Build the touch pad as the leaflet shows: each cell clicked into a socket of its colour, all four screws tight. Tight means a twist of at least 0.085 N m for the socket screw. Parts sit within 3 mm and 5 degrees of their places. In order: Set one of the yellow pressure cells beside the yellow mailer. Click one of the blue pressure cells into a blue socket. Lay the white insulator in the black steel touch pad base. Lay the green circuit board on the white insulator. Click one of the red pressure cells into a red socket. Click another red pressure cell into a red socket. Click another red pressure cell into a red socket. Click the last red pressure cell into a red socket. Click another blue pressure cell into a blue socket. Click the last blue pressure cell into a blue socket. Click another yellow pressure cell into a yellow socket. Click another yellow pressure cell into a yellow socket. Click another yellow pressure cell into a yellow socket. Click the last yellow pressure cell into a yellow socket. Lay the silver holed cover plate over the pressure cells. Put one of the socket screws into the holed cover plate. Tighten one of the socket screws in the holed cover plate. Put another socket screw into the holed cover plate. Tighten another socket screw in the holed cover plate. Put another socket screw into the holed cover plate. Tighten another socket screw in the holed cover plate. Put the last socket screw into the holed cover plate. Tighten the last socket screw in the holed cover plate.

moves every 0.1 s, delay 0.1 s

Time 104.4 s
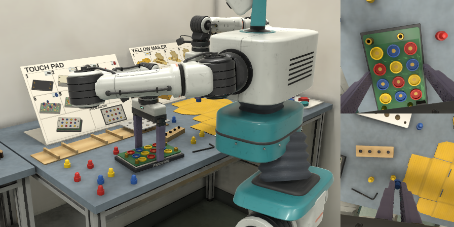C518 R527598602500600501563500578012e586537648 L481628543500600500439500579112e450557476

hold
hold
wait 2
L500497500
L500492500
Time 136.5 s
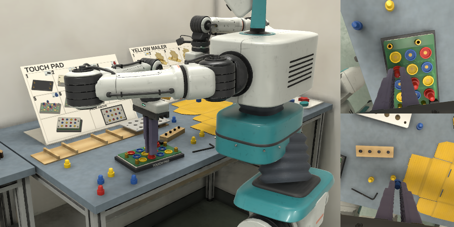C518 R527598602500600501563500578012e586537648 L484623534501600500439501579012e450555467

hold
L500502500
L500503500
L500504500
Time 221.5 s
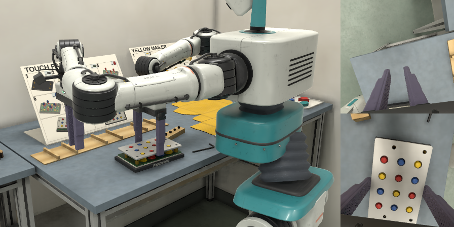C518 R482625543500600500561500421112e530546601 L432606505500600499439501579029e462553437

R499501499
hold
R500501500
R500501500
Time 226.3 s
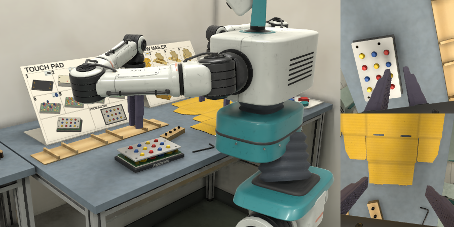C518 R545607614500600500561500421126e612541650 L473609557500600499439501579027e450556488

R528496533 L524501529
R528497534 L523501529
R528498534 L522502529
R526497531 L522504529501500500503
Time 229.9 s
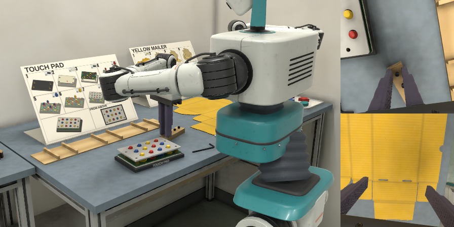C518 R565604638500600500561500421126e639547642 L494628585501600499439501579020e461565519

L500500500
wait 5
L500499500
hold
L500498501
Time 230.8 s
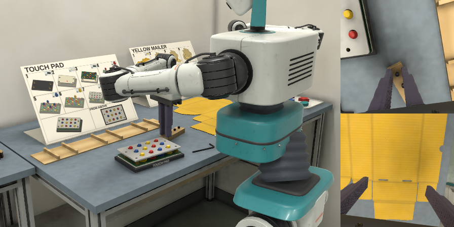C518 R565605638500600500561500421126e639547642 L494628585501600499439501579020e461565519

L500498501
L500498500
hold
hold
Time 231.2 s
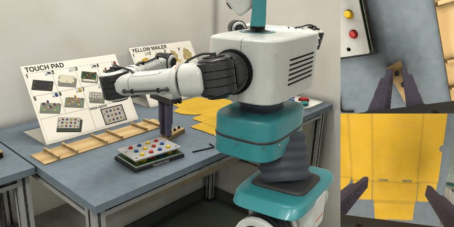C518 R565605638500600500561500421126e639547642 L494627585501600499439501579020e461565519

hold
L500500500500500500493
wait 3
L500500500500500500493
L500500500500500500495
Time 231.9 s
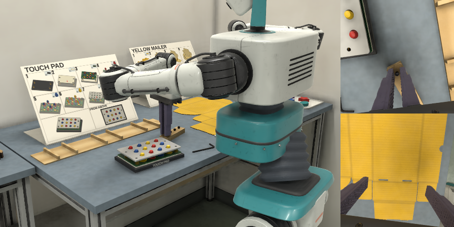C518 R565605638500600500561500421126e639547642 L494627585501600499439501579010e461565519

L500500500500500500497
hold
L500500500500500500497
hold
L500500500500500500497
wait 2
L501498500
L501495500
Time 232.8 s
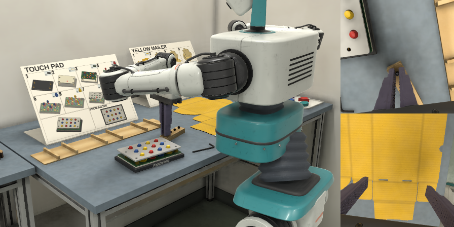C518 R565605638500600500561500421126e639547642 L495627585501600499439501579009e461565519

L500490500
L499485500
L498480497
L496477493
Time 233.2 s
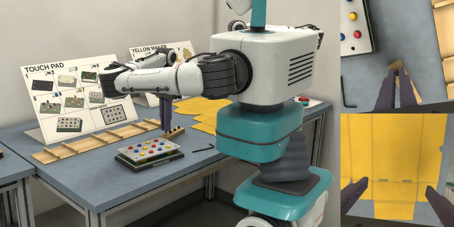C518 R565605638500600500561500421126e639547642 L494621585501600500439501579009e461562519

L491479487
L488483481
L485490476
L485497474
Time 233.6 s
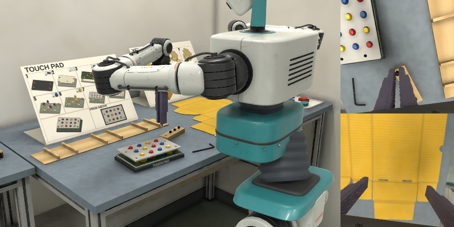C518 R565605638500600500561500421126e639547642 L489613577501600500439500579009e456559511

L484500473
L483500473
L483499472
L483499472
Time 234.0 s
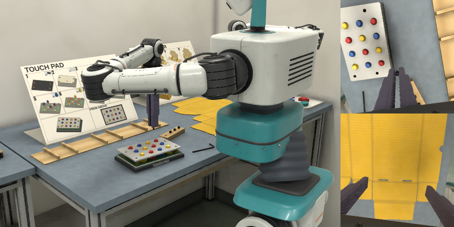C518 R565605638500600500561500421126e639547642 L482613565501600500439500579009e452559498

L482500472e494497468
L482501473
L483501473
L483501473
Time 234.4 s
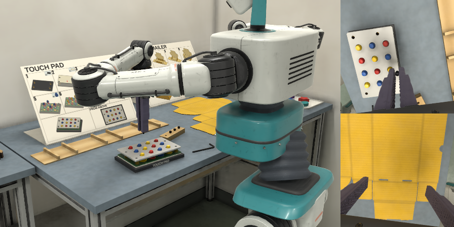C518 R565605638500600500561500421126e639547642 L474613553501600500439501579009e450559483

L482500472
L483500473
L485501475
L487504479
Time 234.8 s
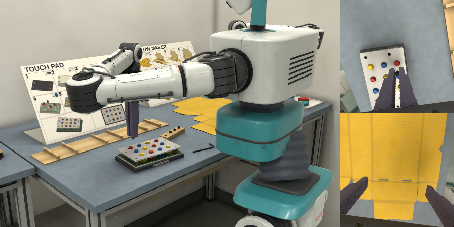C518 R565605638500600500561500421126e639547642 L468613543501600500439501579009e450559472

L490508484
L493510489
L496508493
L499505496
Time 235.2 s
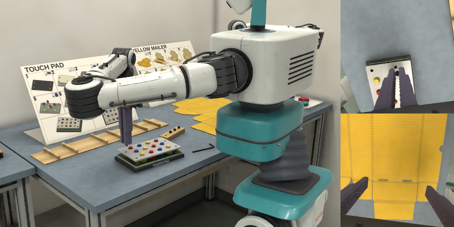C518 R565605638500600500561500421126e639547642 L464617536501600500439501579009e452559463

hold
L499501500
hold
hold
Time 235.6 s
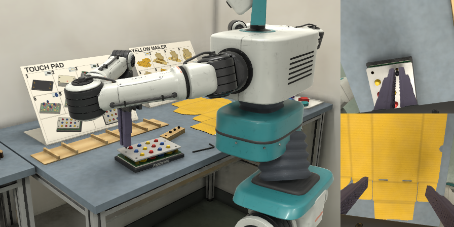C518 R565605638500600500561500421126e639547642 L463618535501600499439501579009e452560462

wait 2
L500500500
L500501500
L500502499
L500502499
L500502500
L500502500
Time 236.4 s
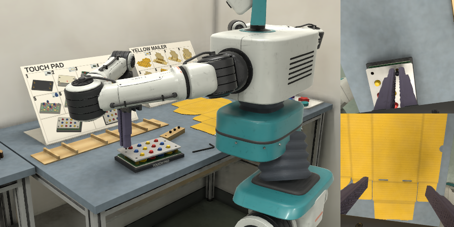C518 R565605638500600500561500421126e639547642 L463618535501600500439501579009e452560462

L501502500
L501502500
L500503500500501500500
hold
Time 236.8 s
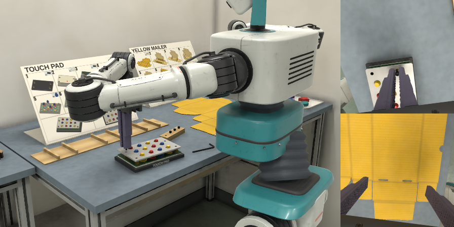C518 R565605638500600500561500421126e639547642 L464619535501600500439501579009e452560462

L500502499
L500502500
L500502500
L500502500
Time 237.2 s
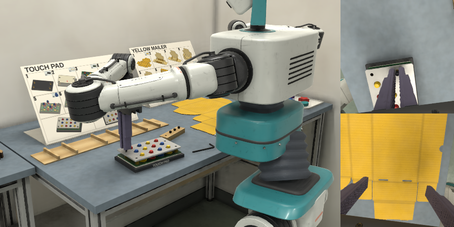C518 R565605638500600500561500421126e639547642 L463620535501600500440501580009e452561462

L500502500
L500502500
L499502500
L500502500
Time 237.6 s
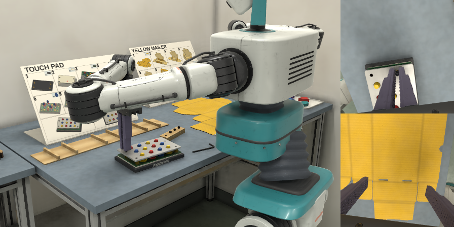C518 R565605638500600500561500421126e639547642 L464621535501600499440501580009e452561462

L500502500
L500502500
L500500500500500500497
hold
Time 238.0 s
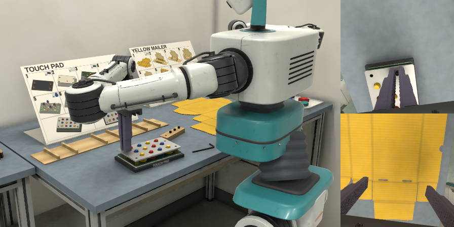C518 R565605638500600500561500421126e639547642 L464621535501600499440501580008e452561462

hold
hold
hold
hold
L499500501
L499500501500499500500
hold
hold
L499500500
hold
hold
hold
hold
L500500500
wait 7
L500500500500502500500
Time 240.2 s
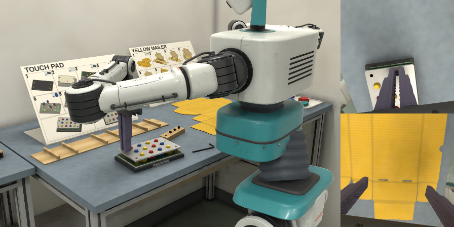C518 R565605638500600500561500421126e639547642 L464621535501600499439501580008e452561462

L500500500500508500500
L500500500500513500500
L500500500500515500500
L500500500500515500500
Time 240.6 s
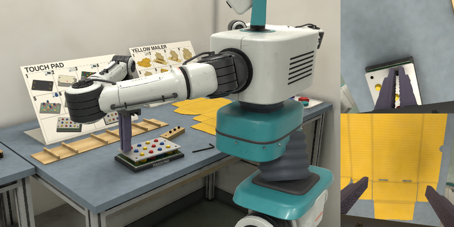C518 R565605638500600500561500421126e639547642 L464621535501600499449501586008e452561462

L500500500500515500500
L500500500500516500500
L500500500500516500500
L500500500500515500500
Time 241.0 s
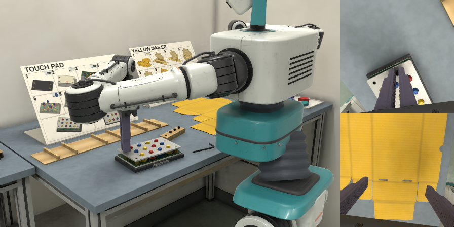C518 R565605638500600500561500421126e639547642 L463621536501600499473501596008e452561462

L500500500500515500500
L500500500500515500500
L500500500500515500500
L500500500500515500500
